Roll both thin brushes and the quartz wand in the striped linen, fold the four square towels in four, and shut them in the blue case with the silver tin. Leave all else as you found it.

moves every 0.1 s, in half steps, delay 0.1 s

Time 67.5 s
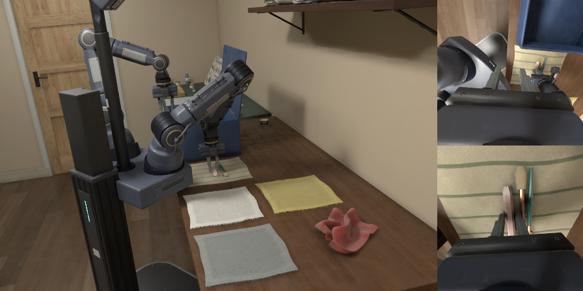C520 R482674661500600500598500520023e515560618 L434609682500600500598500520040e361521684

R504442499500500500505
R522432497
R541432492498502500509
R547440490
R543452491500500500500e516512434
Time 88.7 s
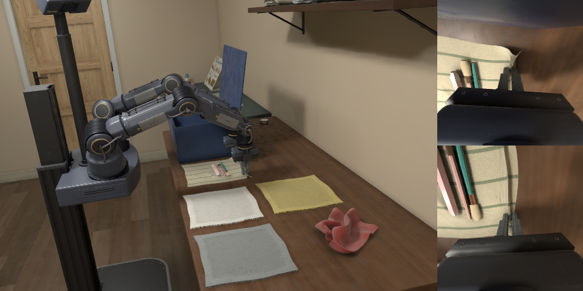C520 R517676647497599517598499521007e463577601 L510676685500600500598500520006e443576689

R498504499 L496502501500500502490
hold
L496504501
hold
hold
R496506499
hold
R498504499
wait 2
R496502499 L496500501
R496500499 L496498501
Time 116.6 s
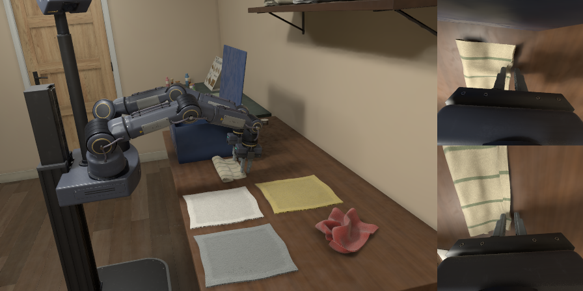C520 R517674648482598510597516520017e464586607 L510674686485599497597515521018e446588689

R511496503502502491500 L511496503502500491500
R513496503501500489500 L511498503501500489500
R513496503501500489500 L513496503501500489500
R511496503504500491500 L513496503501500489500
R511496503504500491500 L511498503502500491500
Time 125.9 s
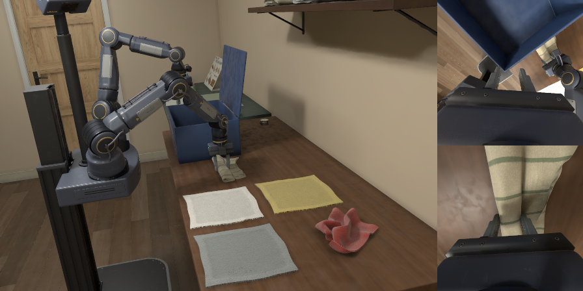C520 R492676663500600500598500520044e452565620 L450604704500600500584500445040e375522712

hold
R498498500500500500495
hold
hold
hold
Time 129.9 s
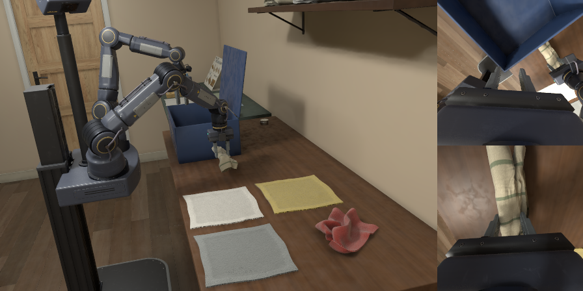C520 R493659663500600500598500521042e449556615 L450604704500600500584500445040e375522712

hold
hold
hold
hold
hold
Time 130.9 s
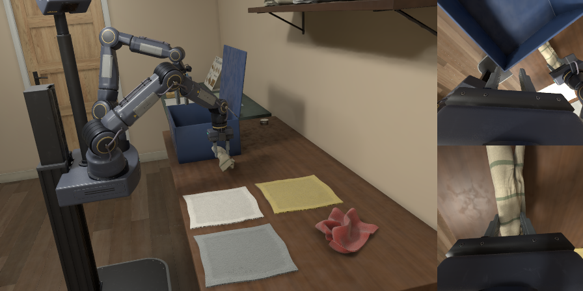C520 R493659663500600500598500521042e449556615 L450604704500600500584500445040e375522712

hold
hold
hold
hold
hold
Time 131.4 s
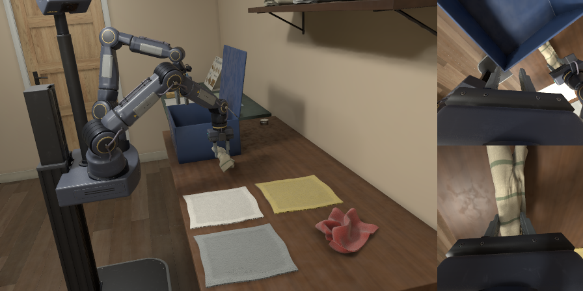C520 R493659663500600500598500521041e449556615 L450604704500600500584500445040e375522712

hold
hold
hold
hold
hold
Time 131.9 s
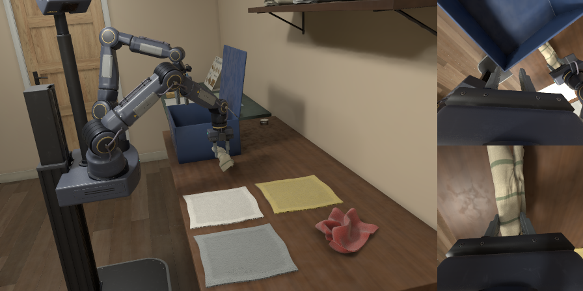C520 R493659663500600500598500521041e449556615 L450604704500600500584500445040e375522712

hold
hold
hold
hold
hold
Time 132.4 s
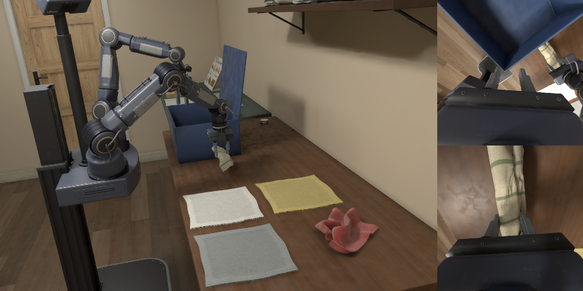C520 R493659663500600500598500521041e449556615 L450604704500600500584500445040e375522712

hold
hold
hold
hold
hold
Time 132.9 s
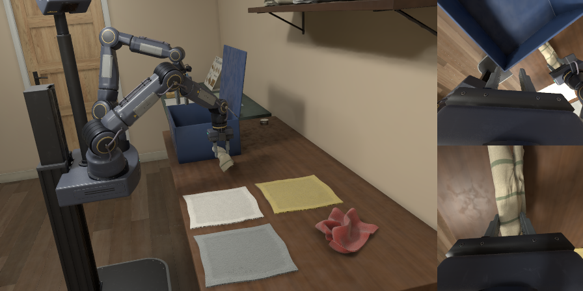C520 R493659663500600500598500521041e449556615 L450604704500600500584500445040e375522712

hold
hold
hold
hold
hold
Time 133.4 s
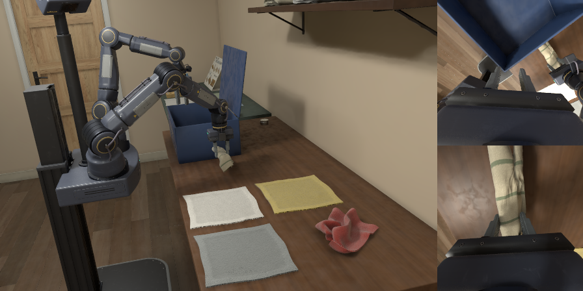C520 R493659663500600500598500521041e449556615 L450604704500600500584500445040e375522712

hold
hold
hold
R500502498
R501506498
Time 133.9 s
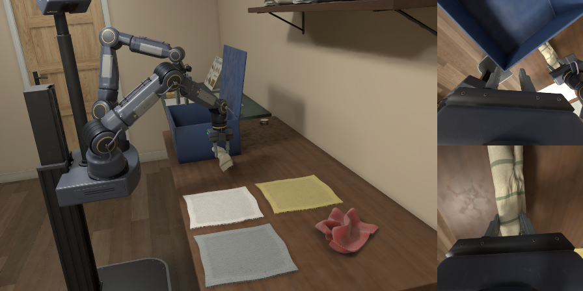C520 R493659663500600500598500521041e449556615 L450604704500600500584500445040e375522712

R504512499
R506516500500502500500
R508520500
R512524499
R516522500
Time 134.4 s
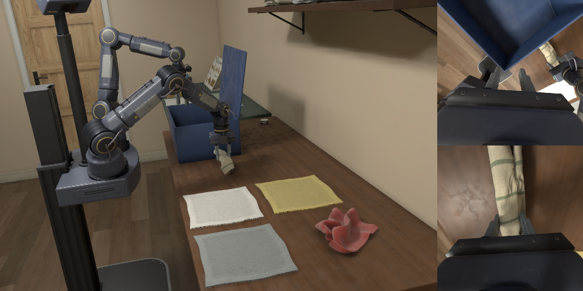C520 R495663663500600500598500520041e450559616 L450604704500600500584500445040e375522712

R521518501
R524514504
R526514504
R526514504
R525514502
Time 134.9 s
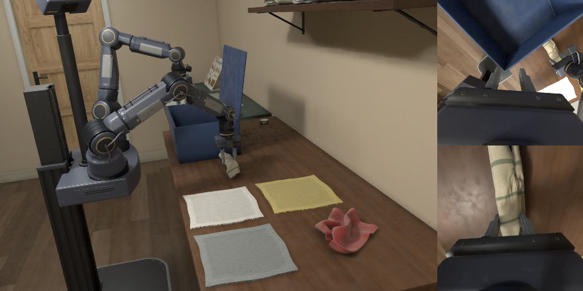C520 R501668664500600500598500520041e453566618 L450604704500600500584500445040e375522712

R526510504
R528508503
R528508503
R530508503
R528508503
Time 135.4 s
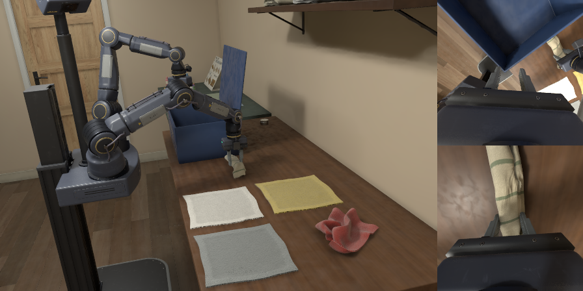C520 R509672665500600500598501520041e456574620 L450604704500600500584500445040e375522712

R528506505
R528506505
R528506503
R525506502
R521504503
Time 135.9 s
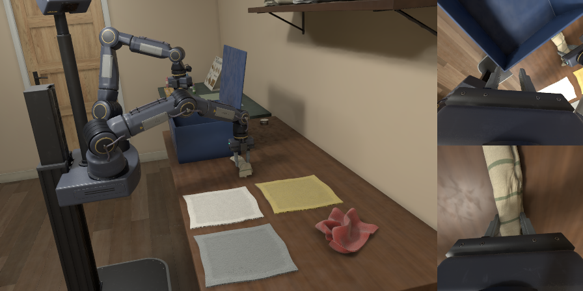C520 R516674666500600500598501520041e458584623 L450604704500600500584500445040e375522712

R515504502
R510502499
R504502499
hold
hold
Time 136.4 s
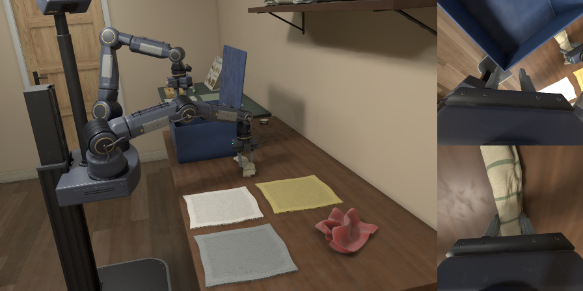C520 R520675667500600500598500520041e459590624 L450604704500600500584500445040e375522712

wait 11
R498500499500500500514
R498502499500500500519
hold
hold
hold
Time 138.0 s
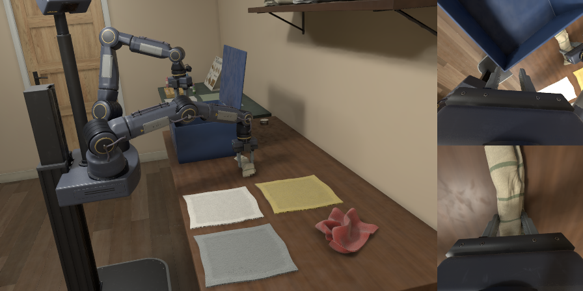C520 R520675667500600500598500520055e459591625 L450604704500600500584500445040e375522712

hold
hold
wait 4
R497496497
hold
hold
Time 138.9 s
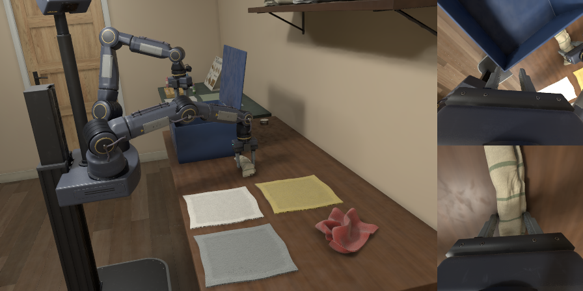C520 R520675667500600500598500520060e459591625 L450604704500600500584500445040e375522712

R500500498
hold
R498498499
R498490499
R498478499
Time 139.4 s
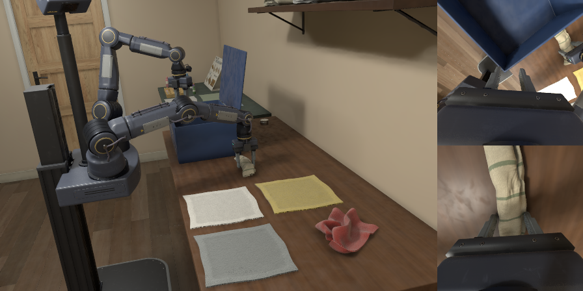C520 R520675667500600500598500520060e459591624 L450604704500600500584500445040e375522712

R498464499
R498452499502500500504
R500442492504500501500
R503434479509500502506
R506450459515500502500
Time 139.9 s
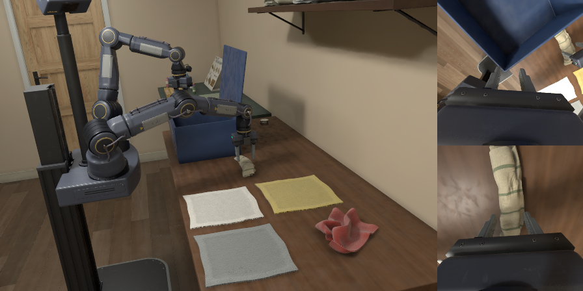C520 R520665666500600501598500520060e458584623 L450604704500600500584500445040e375522712

R509472440522500505511
R513488429524500506500
R514492426526500506504
R512494427528500505500
R512492427526498506503
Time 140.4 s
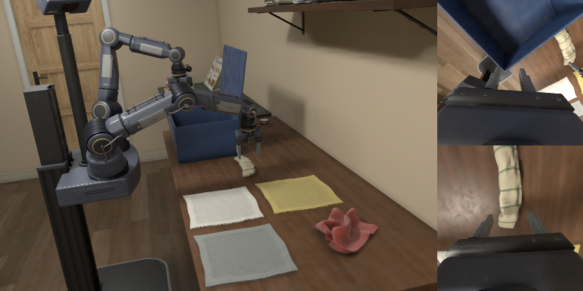C520 R523658652496598520598500520075e461574603 L450604703500600500584500445040e375522712

R511492431524500506500
R509494444522500505500
R506496457516500504500
R504496468511500503500
R502496483507500502500
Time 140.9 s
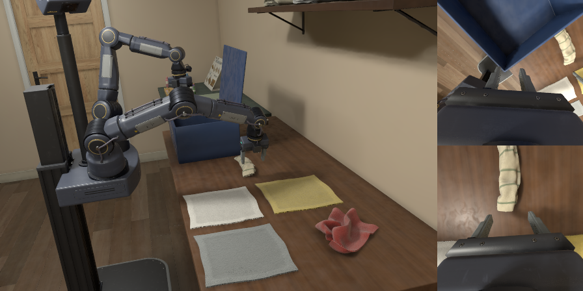C520 R526657636492592539598500520078e462575584 L450604703500600500584500445040e375522712

R500498492504500499505
hold
R498498500500500500500
R498498500
R498500500500500500497
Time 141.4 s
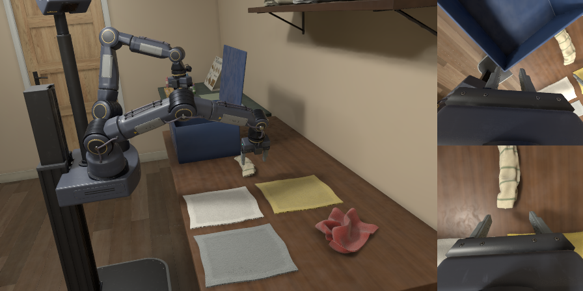C520 R526657633492590542598500521083e463576582 L450604703500600500584500445040e375522712

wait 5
R498498500
hold
R496498501
hold
R498498500
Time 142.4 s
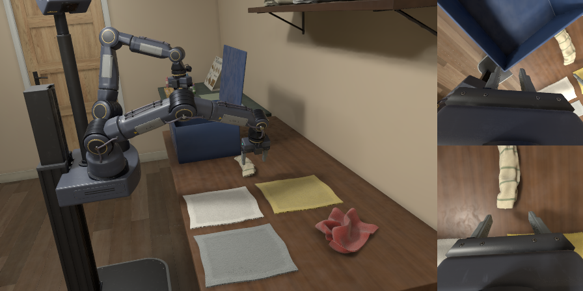C520 R526657634491590542598500521080e463576582 L450604703500600500584500445040e375522712

hold
R497498505496500501500
R497498511494500500503
R495500520489500497500
R492502525484500496500
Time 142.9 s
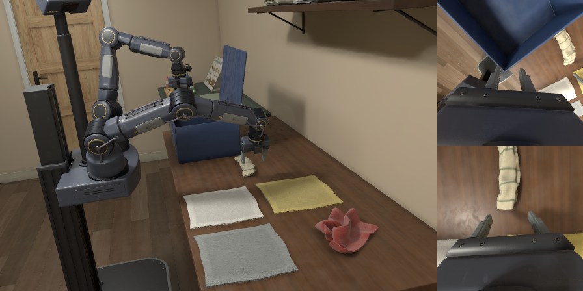C520 R526657635492592539598500520080e463576584 L450604703500600500584500445040e375522712

R492500533482500494500
R491500539478500495495
R489500546474500496494
R489500546474500494500
R490500544476500494500
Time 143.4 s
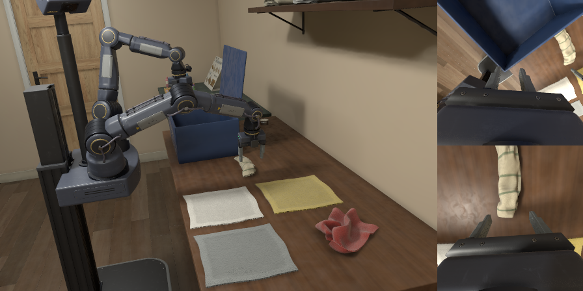C520 R524657645495598521598501520079e462574597 L450604703500600500584500445040e375522712

R490500544476500494500
R489508546476500494500
R488520550478500495500
R490538544487500497500
R491554537496500499503
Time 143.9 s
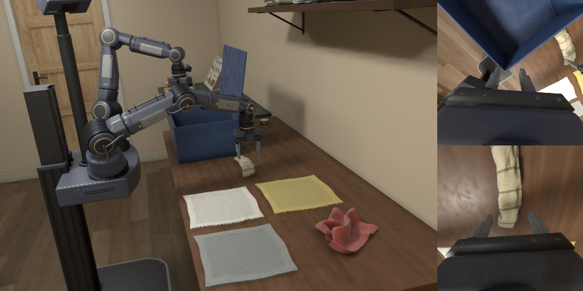C520 R522661658499600501598500520077e459578615 L450604704500600500584500445040e375522712

R493558520
R496554507
R498542500500500498496
R498530499
R498518499
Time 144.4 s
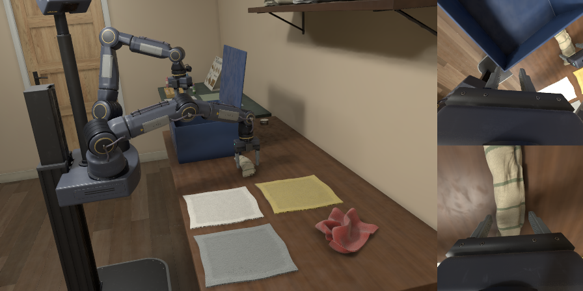C520 R521674662500600499598500520080e460588621 L450604704500600500584500445040e375522712

R499506496502500500506
hold
R498498499
hold
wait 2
R498498499500500500495
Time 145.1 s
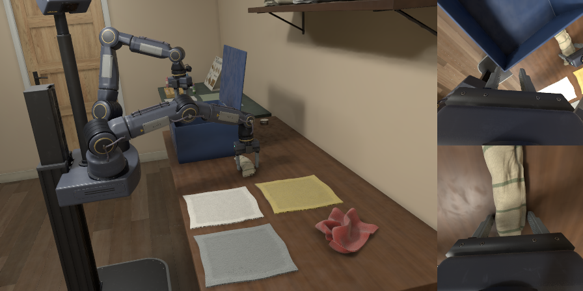C520 R522676662500600500598500520076e460589621 L450604704500600500584500445040e375522712

hold
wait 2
R498498499500500500495
R498498499500500500495
R498498499500500500495
R498498499500500500495
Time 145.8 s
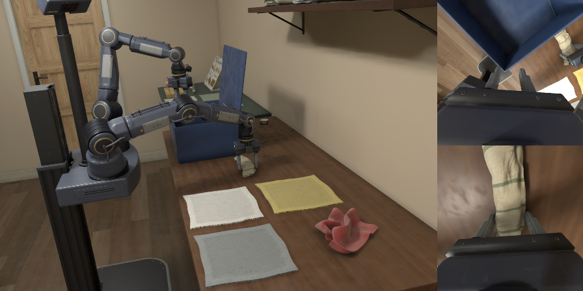C520 R521676662500600500598500520066e460589621 L450604704500600500584500445040e375522712

R498498499500500500495
R498498499500500500495
hold
hold
hold
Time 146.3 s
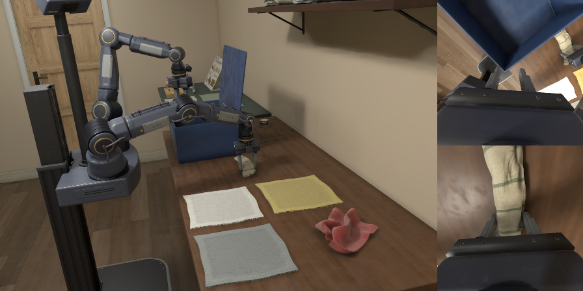C520 R521676662500600500598500520056e460589621 L450604704500600500584500445040e375522712

hold
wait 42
R500498498500500500495
hold
hold
hold
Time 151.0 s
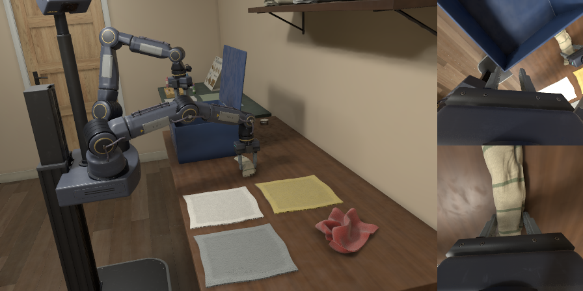C520 R522676662500600500598500520051e460590621 L450604704500600500584500445040e375522712

R498498499500500500495
hold
R498498499500500500497
hold
R498500499500500498495
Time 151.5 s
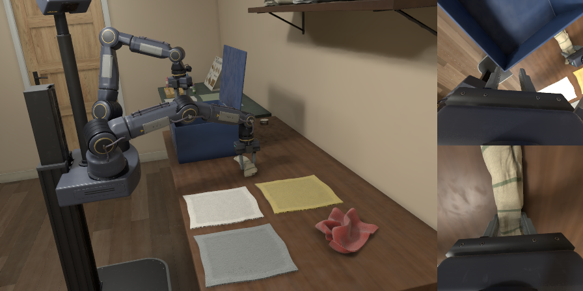C520 R522676662499600499598501520044e460590621 L450604704500600500584500445040e375522712

hold
R489500499500500502500
R489500499
hold
hold
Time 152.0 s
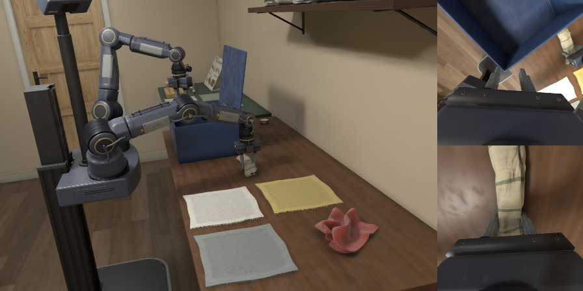C520 R522676662501600500598499519044e460589621 L450604704500600500584500445040e375522712

hold
hold
hold
hold
hold
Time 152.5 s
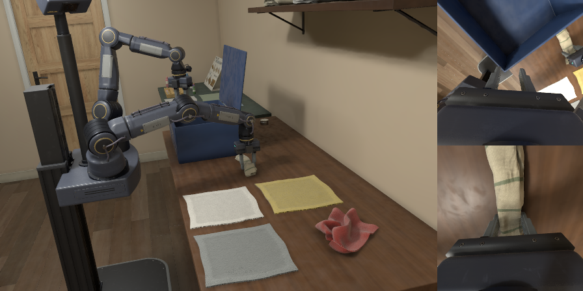C520 R522676662500600500598500519044e460589621 L450604704500600500584500445040e375522712

R495500497500498500505
hold
hold
R493500498499500502500
hold
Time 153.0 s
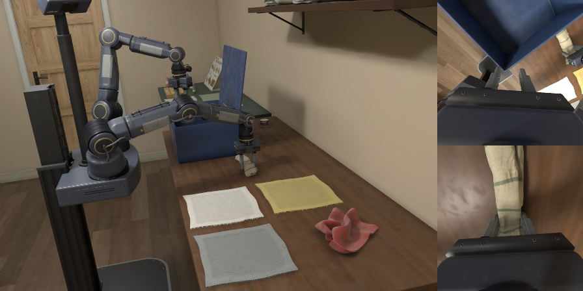C520 R522676662500600500598500520043e460589621 L450604704500600500584500445040e375522712

hold
hold
hold
hold
hold
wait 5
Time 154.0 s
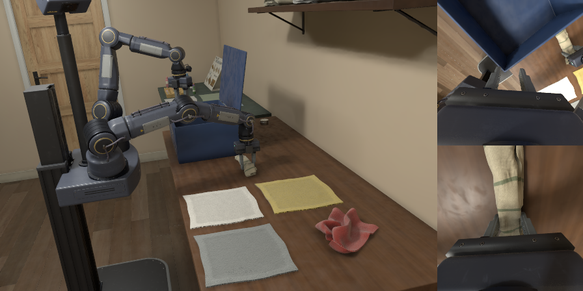C520 R522676662500600499598500520043e460590621 L450604704500600500584500445040e375522712

R496498499500500500505
hold
R498500499
hold
hold
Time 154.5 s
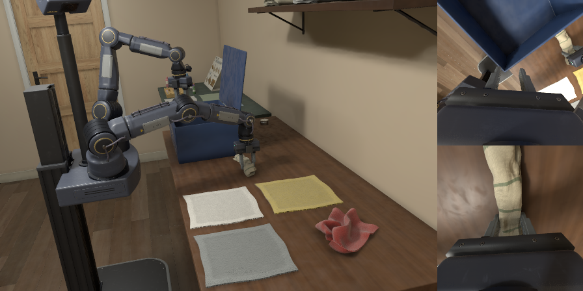C520 R522676662500600500598500520042e460589621 L450604704500600500584500445040e375522712

hold
hold
R498500499500500500505
hold
hold
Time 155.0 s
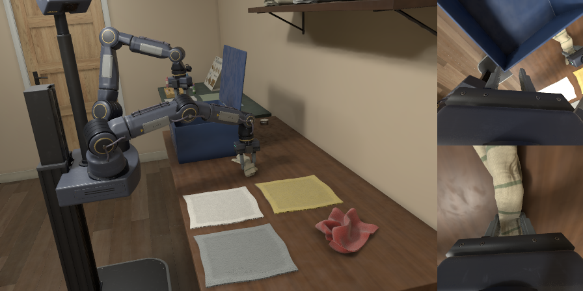C520 R522676662501600500598499520041e460589621 L450604704500600500584500445040e375522712

R491498498500500502500
hold
hold
Re496506516
R491502498
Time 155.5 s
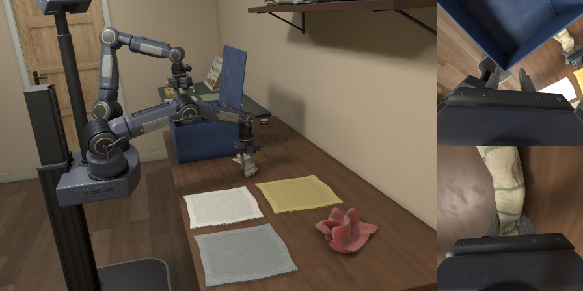C520 R522675662501600500598499520040e460589621 L450604704500600500584500445040e375522712

Re491502521
R491500498499500502505e489504523
R496494499e490498519
R495484497e496490507
R493472496
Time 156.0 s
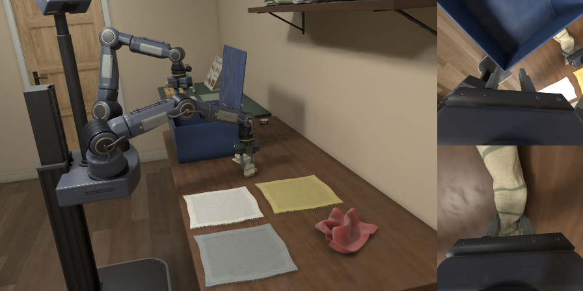C520 R522676662500600499598500521040e458588626 L450604704500600500584500445040e375522712

R488460493502500500500
R485456491504500491500
R484456487504500484505
R480466486505500478500
R478474487504500476500
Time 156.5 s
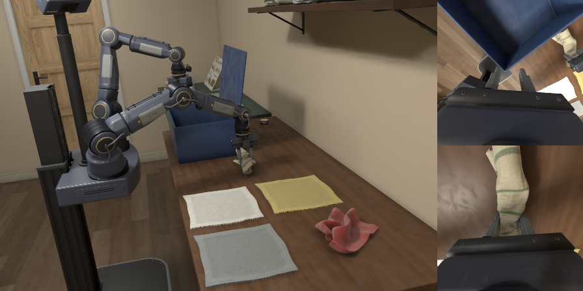C520 R519667660506600501598494521038e455574624 L450604704500600500584500445040e375522712

R481480488504500476500
R481482488506500476505
R481482488506500476500
R481480488504500476500
R481482488504500476500
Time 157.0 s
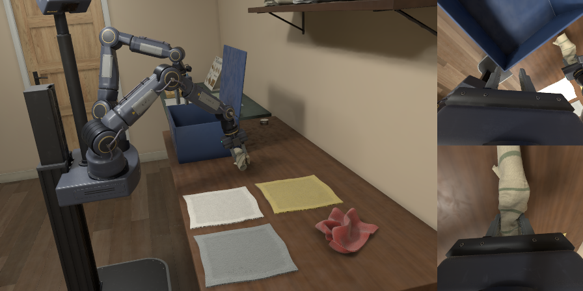C520 R514662657527596506594472520037e445556622 L450604704500600500584500445040e375522712

R481484490504500476500
R483488490506500476505
R483490492506500476500
R483492492504500476500
R484492494504500476500
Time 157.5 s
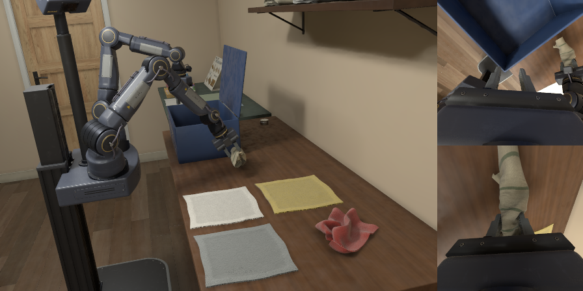C520 R510659655548587510586451518036e435548628 L450604704500600500584500445040e375522711

R484494494506500476500
R483494492506500476500
R483492492504500476500
R484492494504500476500
R486492493504500476500
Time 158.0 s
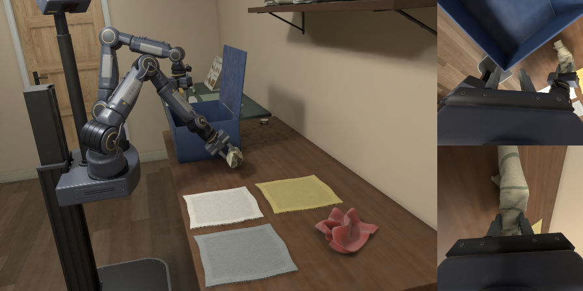C520 R506657653565575514573434516036e422550644 L450604704500600500584500445040e375522711

R485494491506500476500e456540555
R483492492506500476500e459544550
R483492492506500474500e457548550
R483492492504500474505e457552548
R483492490504500476505e459556543
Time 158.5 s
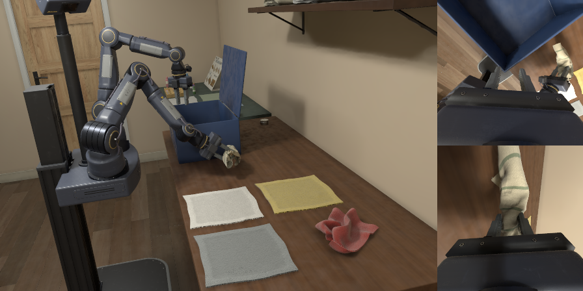C520 R502656652580558517557418512032e410560658 L450604704500600500584500445040e375522711

R483492492506500476500
R483492492506500476500
R483492492506500476500
R482492492506500476505e468554527
R483492492505502478500e476546519
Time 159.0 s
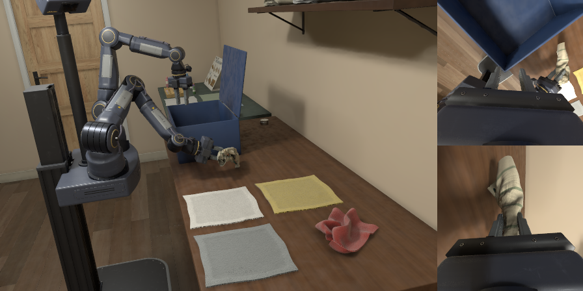C520 R498654650590538519537408508029e399575668 L450604704500600500584500445040e375522711

R485492491505502480505e483542513
R488494493504500484505
R491496496503500487505
R493496498500500492505
R497498497500500498505
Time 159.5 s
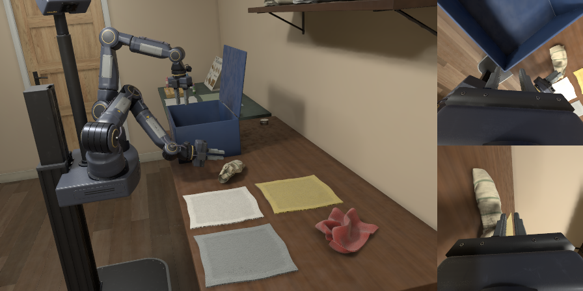C520 R495652649595522520522403505016e394585672 L450604704500600500584500445040e375522711

R500498498
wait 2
R500500498
hold
R500498498500500502500
R501496496500502506500
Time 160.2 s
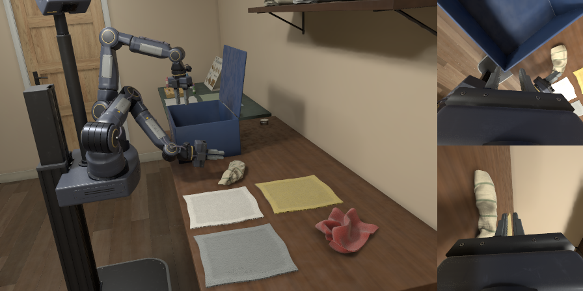C520 R495652649596522520521402505011e394586672 L450604704500600500584500445040e375522711

R504496493499502511505
R506494492498504515500
R510492489499504521500
R512490489499506527500
R513490486496506532503
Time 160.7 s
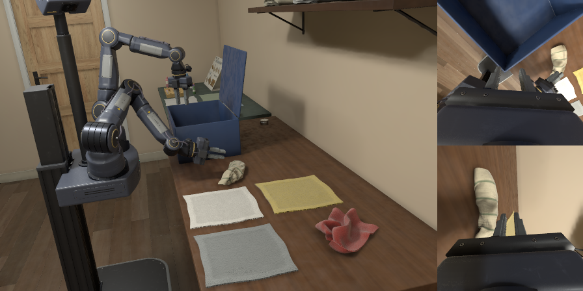C520 R496651648593533517532405505016e397576669 L450604704500600500584500445040e375522711

R514488488496506534500
R513488486496508534503
R513488486496508534500
R511488487496506534503
R513486484496506534500
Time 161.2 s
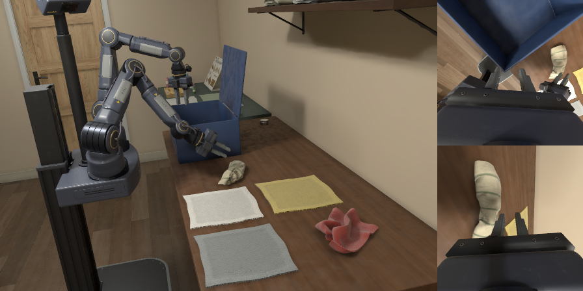C520 R500649645580559510559419505022e407553654 L450604704500600500584500445040e375522711

R511486485496506534503
R511486487496508534500
R509488487496508532500
R508490483498510532500
R505494480502514531504
